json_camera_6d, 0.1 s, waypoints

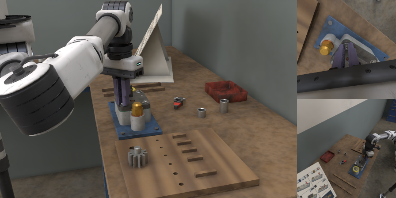R -69 3 842, 3 93 37, -86 -16 48, 10. Base. Camera 383, -3 -93 -36
{"arm": {"position": [-0.069, 0.003, 0.842], "rotation": [-0.504, 0.331, -0.798, -0.863, -0.159, 0.479], "gripper": 0.010}, "base": [0.000, 0.000, 0.000]}

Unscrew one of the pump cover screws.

{"arm": {"position": [-0.069, 0.001, 0.842], "rotation": [-0.516, 0.328, -0.792, -0.856, -0.161, 0.491], "gripper": 0.025}, "base": [0.000, 0.000, 0.000]}
